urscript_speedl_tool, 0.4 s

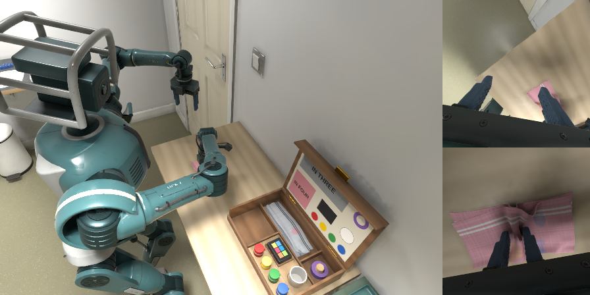R -49 930 808, 0 100 0, 43 0 -90, 23. L -147 732 1019, 0 100 0, 91 0 -42, 80. Base. Camera 944, 0 70 72, 100 0 0

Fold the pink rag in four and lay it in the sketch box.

speedl(in_tool([0.000, 0.000, 0.002, 0.00, 0.00, 0.00]), a=5) # right
rq_move(216) # right
speedl(in_tool([0.000, 0.000, 0.000, 0.00, 0.00, 0.00]), a=5) # left
rq_move(69) # left
set_base([0.000, 0.000, 0.000])
